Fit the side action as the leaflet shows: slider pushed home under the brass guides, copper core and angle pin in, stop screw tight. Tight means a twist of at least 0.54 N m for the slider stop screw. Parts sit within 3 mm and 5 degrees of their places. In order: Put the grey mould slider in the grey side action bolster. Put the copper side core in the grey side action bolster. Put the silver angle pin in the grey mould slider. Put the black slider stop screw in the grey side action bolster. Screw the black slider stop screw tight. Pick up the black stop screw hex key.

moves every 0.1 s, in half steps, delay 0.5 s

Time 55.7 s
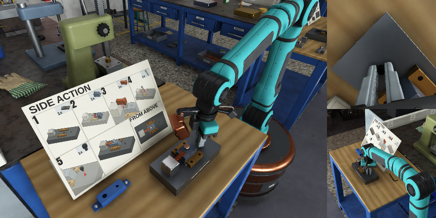C539 R535638373500600500514500401012

R503500497500646500500
R502500497500646500500
R501500496500644500500
R503500496498638500500
R502500496500598500500
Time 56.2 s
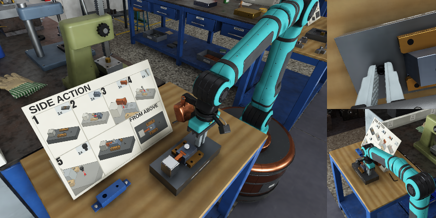C539 R535638373500600500416500446012

R501500496500554500500
hold
hold
hold
hold
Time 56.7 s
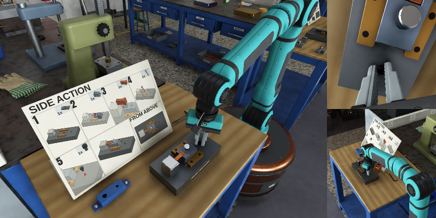C539 R535638373499600500406499534012

R500500496498500501515
R500500496498500501509
hold
R501500497500498500500
R501500497500474500500
R501500497500430500500
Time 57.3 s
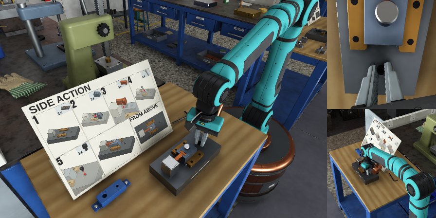C539 R535638373500600501412499548012

R501502497500388500500
R501502497502364499500
R502502498502356500500
R502502498502354500500
R502502498500354500500
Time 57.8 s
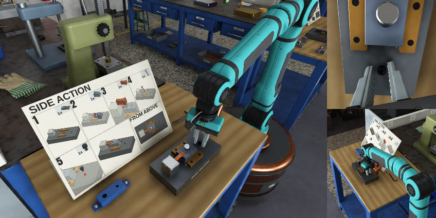C539 R535638373499600500411500546021

R503500499500354500500
R501500498500354500500
R501500499500354500500
R501502497500354500500
R501502497500354500500
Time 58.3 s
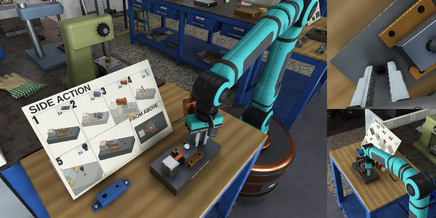C539 R535638373500600500413500450021

R502502498500354502500
R500502498500354502500
R501500498500356500500
R499500497500356500500
R500502497500354500500
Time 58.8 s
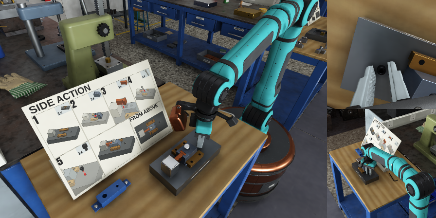C539 R535638373500600500489500401021

R502502496500354500500
R503502497500354500500
R502500498502354500500
R502500498502354500500
R500500498502354500500
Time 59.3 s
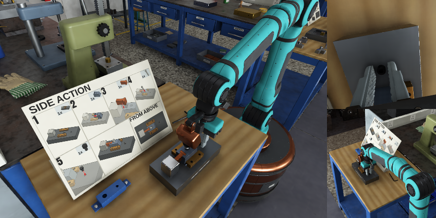C539 R535638373500600500580500440021

R501502498501354498500
R501502498501354498500
R501502499501380499500
R501502497500424500500
R501502497500490500479
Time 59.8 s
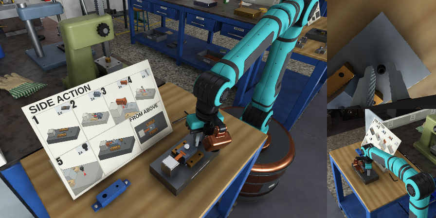C539 R535638372499600500587501549021

R501502498500560500500
R502502498500610500500
R501502497500636500500
R501502497500644500500
R502502499500646500500
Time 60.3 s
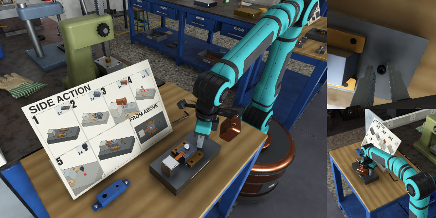C539 R535638373500600500522500598020

R501502498500646500500
R501502498500646500500
R502502499500646500500
R502502498500646500500
R502502498500646500500
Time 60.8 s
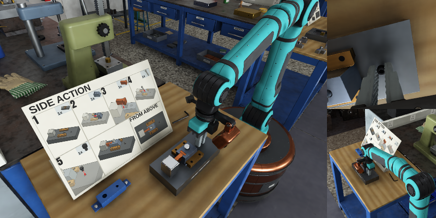C539 R535638373500600500579500562012

R501502497500646500500
R502502499500646500500
R501502499500646500500
R501502498500646500500
R503500499500644500500
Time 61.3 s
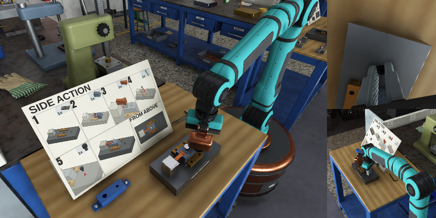C539 R535639373500600500588500453012

R502500498500644500500
R502500498500646500500
R501500498502646499500
R503500496502646499500
R503500497500646500500
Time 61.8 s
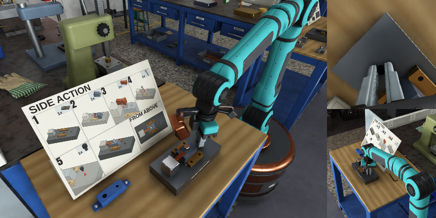C539 R535639373500600499504499400012

R503500497500646500500
R502500496500646500500
R503500497501646498500
R502500496500620498500
R502500498500576498500
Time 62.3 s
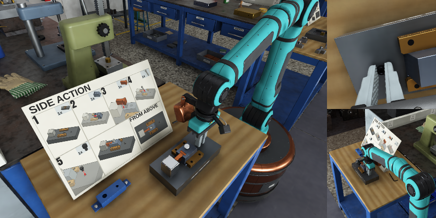C539 R535639373500600500422499438012

hold
hold
hold
hold
R503500496500500500514
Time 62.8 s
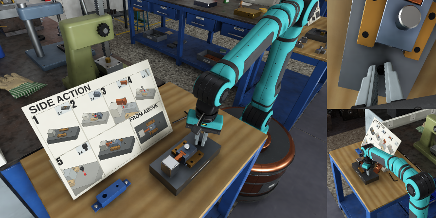C539 R535639373499600500406499534012

R503500496500500500509
hold
hold
R499502498500492500500
R499502498500454500500
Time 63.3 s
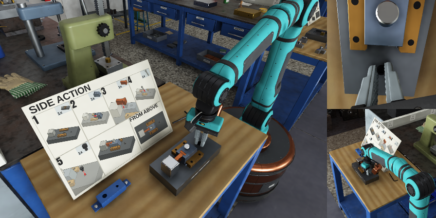C539 R535639373500600500412500548012

R501502497500410500500
R501502497500374500500
R501500498500360500500
R502500498500356500500
R502500498500354502500
